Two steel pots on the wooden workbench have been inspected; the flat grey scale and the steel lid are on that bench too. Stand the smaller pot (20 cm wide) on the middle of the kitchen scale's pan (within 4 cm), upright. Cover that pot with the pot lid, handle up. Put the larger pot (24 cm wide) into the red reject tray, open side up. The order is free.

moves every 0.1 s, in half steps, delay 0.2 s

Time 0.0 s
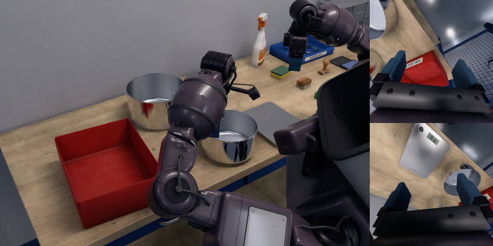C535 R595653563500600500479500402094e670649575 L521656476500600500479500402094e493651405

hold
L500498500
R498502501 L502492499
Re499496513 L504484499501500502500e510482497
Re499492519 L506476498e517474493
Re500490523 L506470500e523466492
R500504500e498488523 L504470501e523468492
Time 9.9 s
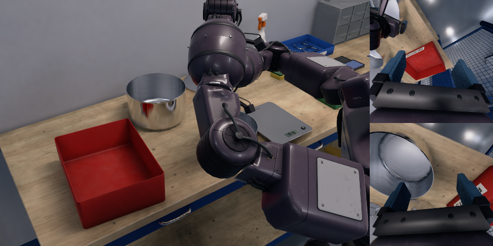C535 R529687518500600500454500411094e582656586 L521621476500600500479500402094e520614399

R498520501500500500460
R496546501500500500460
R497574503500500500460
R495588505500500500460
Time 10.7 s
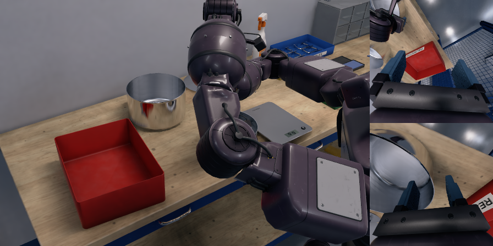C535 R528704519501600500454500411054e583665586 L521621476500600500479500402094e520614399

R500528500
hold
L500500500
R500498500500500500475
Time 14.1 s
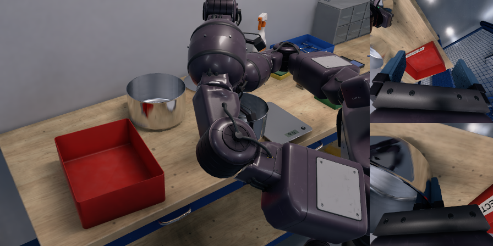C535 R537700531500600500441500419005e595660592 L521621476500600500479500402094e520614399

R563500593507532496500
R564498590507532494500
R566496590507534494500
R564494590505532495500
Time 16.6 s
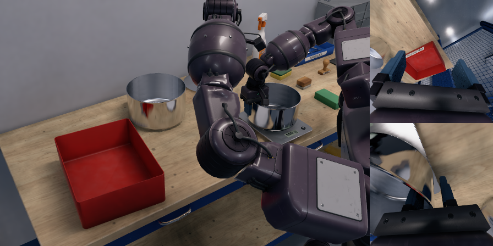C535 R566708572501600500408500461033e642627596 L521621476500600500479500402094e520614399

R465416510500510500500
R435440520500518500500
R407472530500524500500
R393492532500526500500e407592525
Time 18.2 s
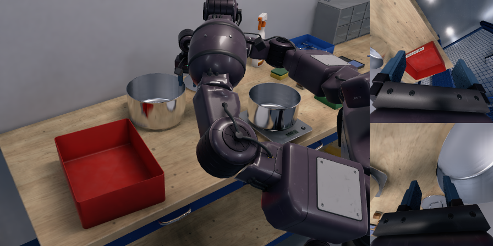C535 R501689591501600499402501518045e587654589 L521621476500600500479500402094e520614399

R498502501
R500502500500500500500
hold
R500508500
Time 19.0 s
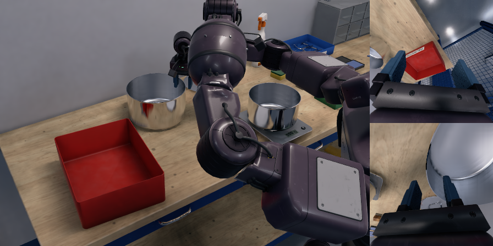C535 R498692592500600500402500521045e584656587 L521621476500600500479500402094e520614399

R500560500
R502550499500500500479
R502540499
R500526500
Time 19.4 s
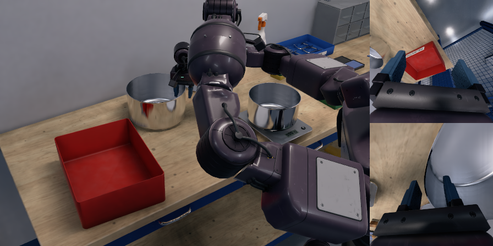C535 R498703592500600500402500521045e585661587 L521621476500600500479500402094e520614399

R500514500
hold
hold
R500498500500500500475
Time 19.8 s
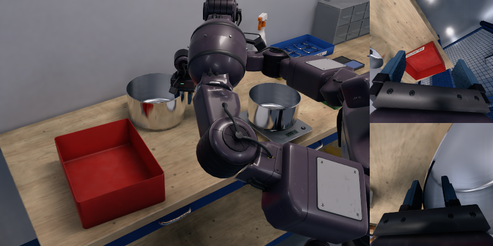C535 R498709592500600500402500521033e585663587 L521621476500600500479500402094e520614399

hold
hold
hold
R500492500
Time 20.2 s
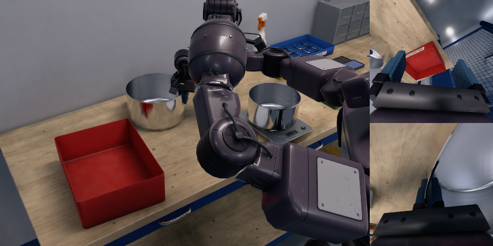C535 R498709592500600500402500520006e585663587 L521621476500600500479500402094e520614399

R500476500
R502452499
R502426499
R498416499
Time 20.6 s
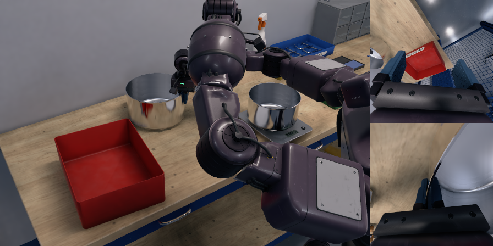C535 R498709592501600499402501519006e585663587 L520622476500600500479500402094e520614399

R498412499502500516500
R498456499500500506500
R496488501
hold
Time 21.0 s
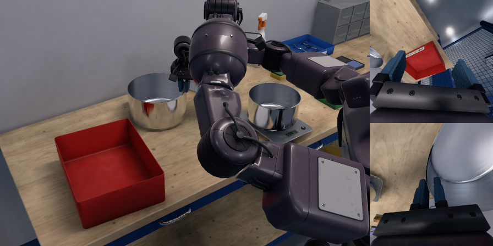C535 R499693592501600500402501521013e585656587 L521621476500600500479500402094e520614399

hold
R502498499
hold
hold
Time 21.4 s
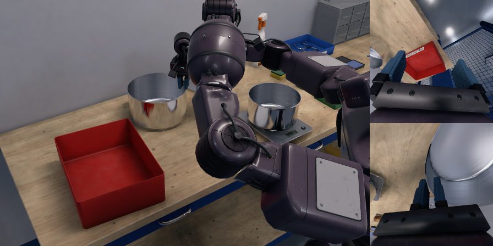C535 R499691592500600499402500521013e585656587 L521621476500600500479500402094e520614399

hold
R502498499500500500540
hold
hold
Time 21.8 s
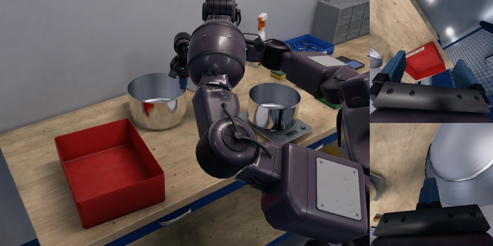C535 R498692592500600499402500521000e585656587 L521622476500600500479500402094e520614399

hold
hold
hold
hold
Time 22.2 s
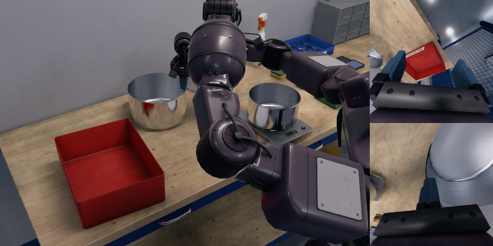C535 R498692592500600499402501521000e585656587 L521621476500600500479500402094e520614399

hold
hold
hold
hold
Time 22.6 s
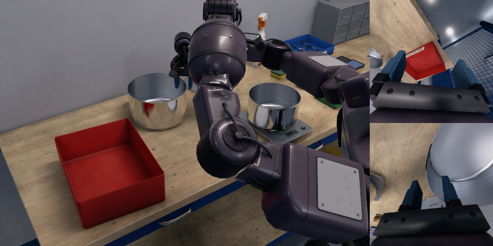C535 R498692592500600499402500521044e585656587 L521621476500600500479500402094e520614399

R500512500
R502530501
R505552503
R505566505502500499480
R503566503
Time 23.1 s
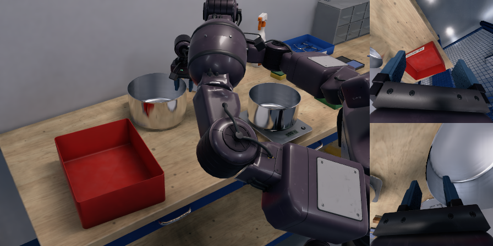C535 R499697592500600499402501521044e585658588 L521621476500600500479500402094e520614399

R502558501
R502536501
R502518499
hold
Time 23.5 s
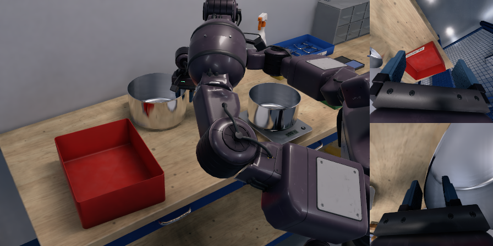C535 R499709593501600500402501521027e586663588 L521621476500600500479500402094e520614399

R499500498498500501475
hold
R501500502500500500500
hold
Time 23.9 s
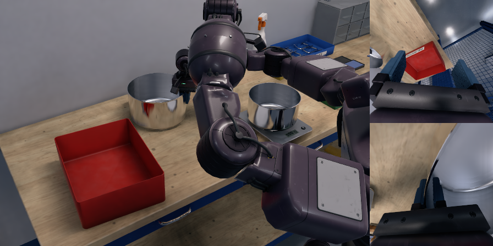C535 R500709592500600499402501521006e586663588 L521621476500600500479500402094e520614399

R501500502
R501490502
R499474504
R499448504
R500420500
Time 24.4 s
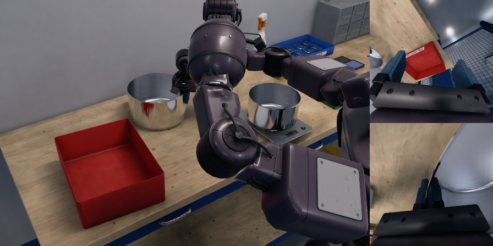C535 R499709592501600499402501520006e586663588 L521622476500600500479500402094e520614399

R497412497
R495410497
R496438501
hold
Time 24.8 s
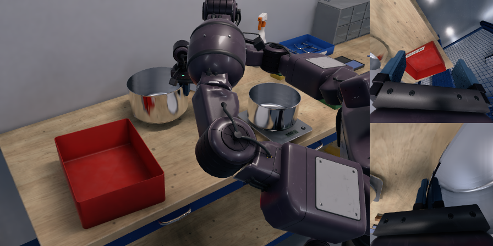C535 R500698593506600499402506521006e584658587 L521621476500600500479500402094e520614399

hold
hold
R498488499502500514500
R499488498503500518500
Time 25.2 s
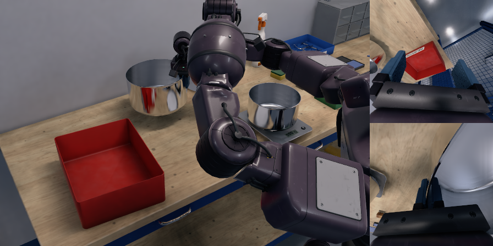C535 R500692593505600499402505521006e584655587 L520622476500600500479500402094e520614399

hold
R498492501503500512500
R495488497503500512500
R492472488504500514500
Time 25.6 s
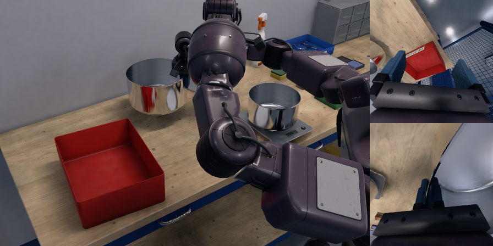C535 R500691593502600499402502521006e585655588 L521621476500600500479500402094e520614399

R489450474
R483428461502500516500
R479420446
R477420430502502514500
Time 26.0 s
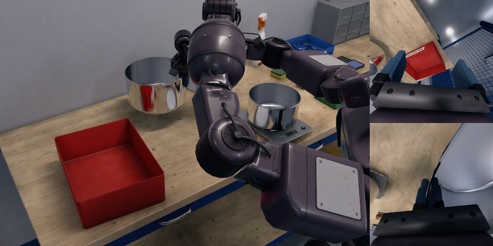C535 R498686590501600500402501521006e584652587 L521621477500600500479500402094e520614399

R472430414501502512500
R467452403501502512500
R464472398501502512500e452490470
R463486394503502510500e451488466
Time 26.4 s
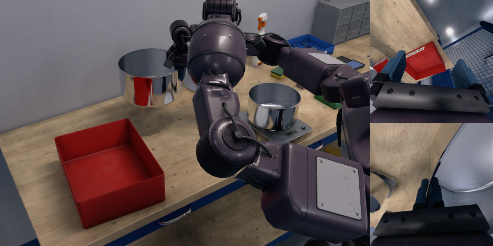C535 R494673575499600500403499524006e577648582 L521621476500600500479500402094e520614399

R462488392503502512500e450488462
R464490392502502514500e450494460
R464490392e448498454
R465492394501502512500e444496449
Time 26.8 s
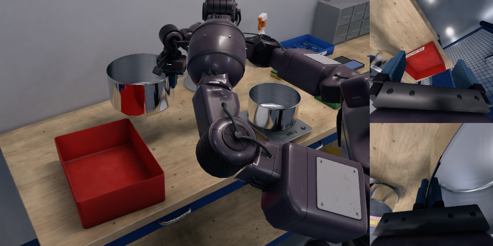C535 R486672553499600500403499526006e567647574 L520622476500600500479500402094e520614399

R463492394503502512500e445496444
R467492393503502512500e447496442
R468488393501502512500e450494437
R468488391501504512500e450490431
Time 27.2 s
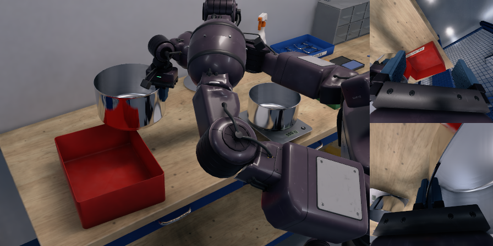C535 R478672532499600500404499528006e556648562 L520622476500600500479500402094e520614399

R462488390e449486421
R460490391503502512500e451486414
R459490395503502512500e455486411
R465488404503504512500e462484413
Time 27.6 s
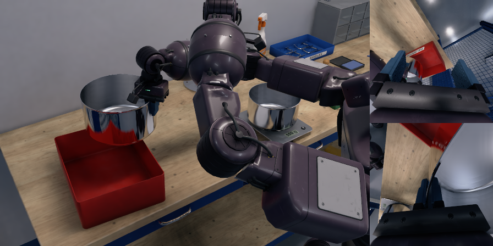C535 R473672513498600500405499531006e549647550 L521621476500600500479500402094e520614399

R470486415e470484419
R476488436504502514500e479484437
R482490457e485488459 Le495506504
R491490482e489492482
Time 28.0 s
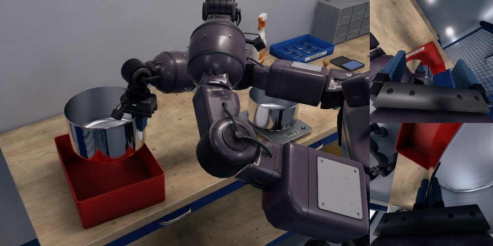C535 R464671491499600500406499533006e541644528 L520621476500600500479500402094e520613399

Re493494496
R499490502e494494508
Re495494505
hold
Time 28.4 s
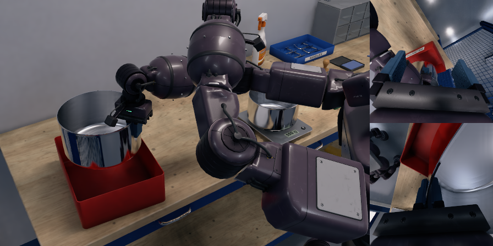C535 R463671487498600500406498533006e540644525 L520622476500600500479500402094e520614399

R498488501
hold
R500498500504502507500
R501514502502502506500
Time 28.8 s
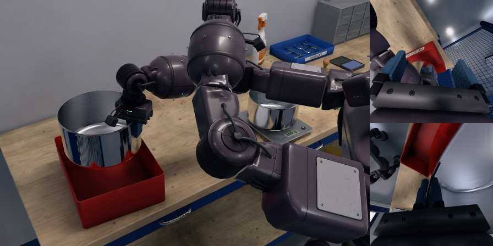C535 R463672487498600500406498533006e540644525 L520622476500600500479500402094e520614399

R499540504502500506500
R495558505
R497574503505500509500
R498580501
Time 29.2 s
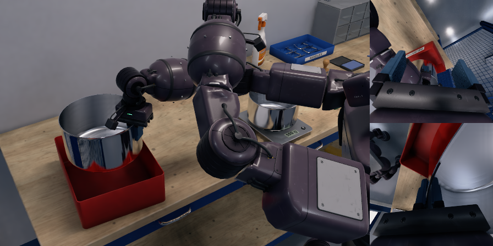C535 R463676487500600499406500534006e540646525 L520621476500600500479500402094e520614399

R500580500
R500574500
R500560500
R500544500
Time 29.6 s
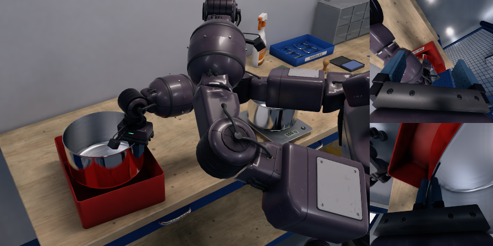C535 R463696488500600499406501533006e541658527 L520622476500600500479500402094e520614399

R499528498
R499520498503500510528
R499518498500500500500
R498508501
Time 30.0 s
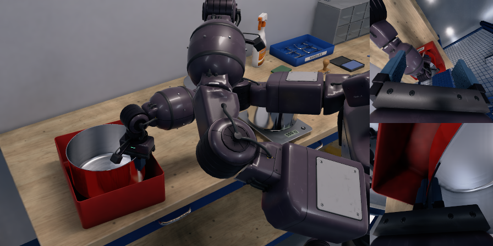C535 R463706487500600499406501534006e541663527 L520621476500600500479500402094e520614399

hold
hold
hold
hold
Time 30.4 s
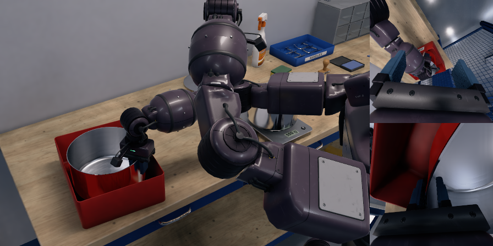C535 R463708487501600499406501534028e541663525 L521621476500600500479500402094e520614399

hold
hold
R500498500
R500478500
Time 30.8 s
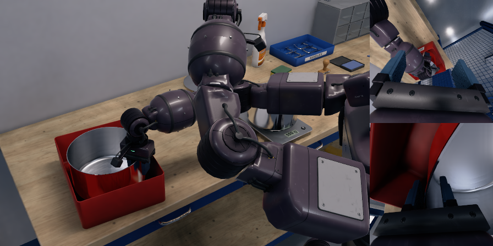C535 R463708487500600499406501534034e541663526 L521621476500600500479500402094e520615399

R499454498
R498424499
R499410502500500500504
R506416529502506501500
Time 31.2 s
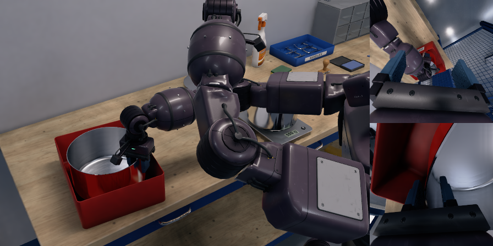C535 R463704487500600499406501534034e541661526 L521621476500600500479500402094e520615399

R519442561505512503500e514482560
R528472594507516504500
R532492607508518506500
R534500615508520506500
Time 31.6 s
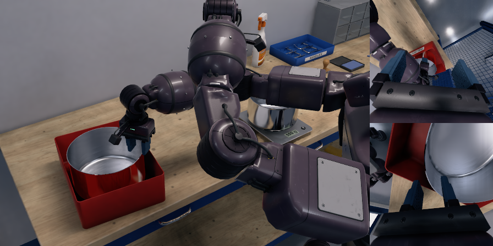C535 R464689493499600501407499537038e542654532 L521621476500600500479500402094e520615399

R536500615508520506500
R538498616510520506500
R539500614510520506500
R539502614510520506500
